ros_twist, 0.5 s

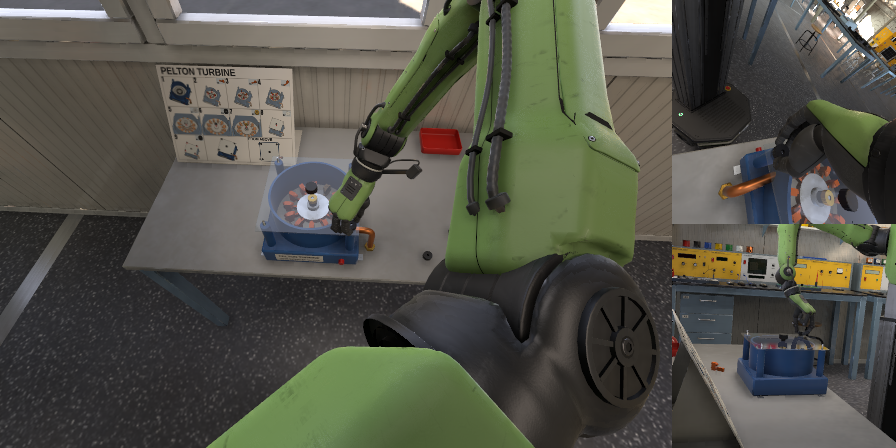R 373 -291 175, 5 -9 -99, -13 99 -10, 17, tips 14 30 124, 24 61 125, 6 62 125, -10 43 56. Base. Head -37 57. Camera 105 -42 742, 43 -33 -84, -61 -80 0

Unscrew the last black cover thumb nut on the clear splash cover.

twist: {linear: {x: 0.000, y: 0.000, z: 0.000}, angular: {x: 0.00, y: 0.00, z: 0.00}}
gripper: {position: 0.029}
thumb: {thumb_x: 0.001, thumb_y: -0.054, thumb_z: 0.014}
index: {index_x: 0.005, index_y: 0.038, index_z: 0.007}
middle: {middle_x: 0.000, middle_y: 0.037, middle_z: 0.009}
ring: {ring_x: 0.000, ring_y: -0.002, ring_z: 0.002}
cmd_vel: {linear: {x: 0.000, y: 0.000}, angular: {z: 0.000}}
head: {pan: 0.00, tilt: 0.00}
